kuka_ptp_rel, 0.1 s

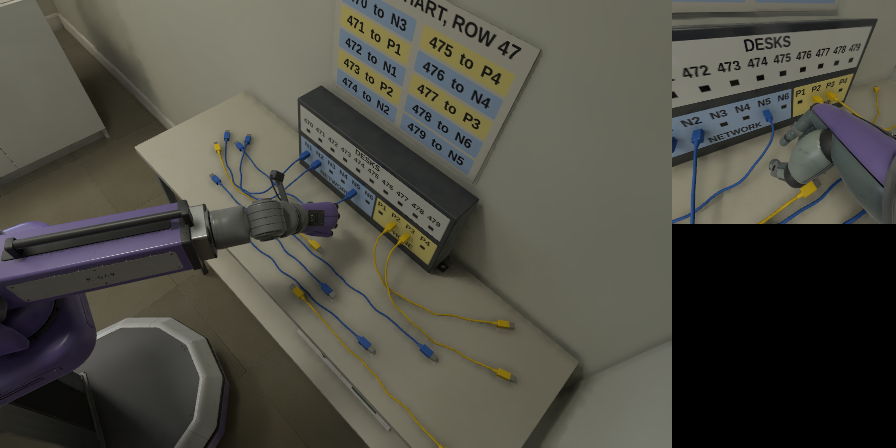R joints 15 90 10 27 -46 17, 684 -62 87, 29 55 -79, 87 -50 -3, 9, tips 15 28 122, 15 67 123, 6 36 87, -8 32 78, -18 32 70. Torso joints 542. Base. Camera 379 -552 873, 33 46 -82, 85 -52 5

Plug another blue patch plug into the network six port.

PTP_REL {A1 1.93, A2 -0.99, A3 4.4, A4 5.63, A5 -4.20, A6 -8.84}
GRIP(9.1)
